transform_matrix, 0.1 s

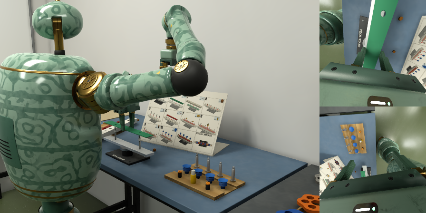R 288 -338 388, 0 0 -100, -99 -17 0, 110. L 403 87 137, 0 0 -100, 100 -1 0, 39. Base. Camera -510 -1134 586, 66 72 -23, 74 -67 -1
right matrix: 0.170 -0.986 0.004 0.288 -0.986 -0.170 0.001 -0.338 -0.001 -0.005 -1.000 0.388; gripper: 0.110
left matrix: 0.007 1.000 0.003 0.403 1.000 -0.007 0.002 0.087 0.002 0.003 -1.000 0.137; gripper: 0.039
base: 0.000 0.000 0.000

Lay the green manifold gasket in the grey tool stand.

right matrix: 0.168 -0.986 0.004 0.288 -0.986 -0.168 0.003 -0.338 -0.002 -0.004 -1.000 0.388
left matrix: 0.008 1.000 0.001 0.396 1.000 -0.008 0.000 0.080 0.000 0.001 -1.000 0.132; gripper: 0.029
